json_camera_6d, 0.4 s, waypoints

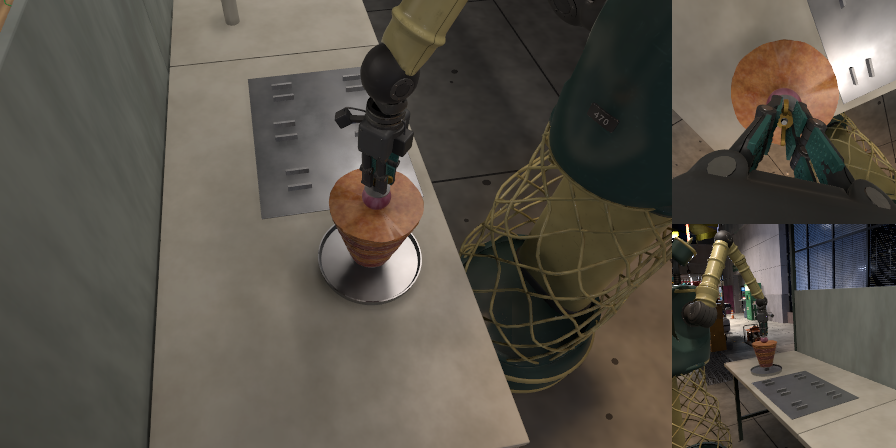R 80 -88 870, 0 58 82, 58 -67 47, 16. Base. Camera 966, 0 -58 -82
{"arm": {"position": [0.080, -0.088, 0.870], "rotation": [-0.815, -0.471, 0.337, 0.579, -0.666, 0.470], "gripper": 0.016}, "base": [0.000, 0.000, 0.000]}

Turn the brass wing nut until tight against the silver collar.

{"arm": {"position": [0.080, -0.088, 0.869], "rotation": [-0.821, -0.465, 0.332, 0.572, -0.672, 0.471], "gripper": 0.057}, "base": [0.001, 0.000, 0.000]}
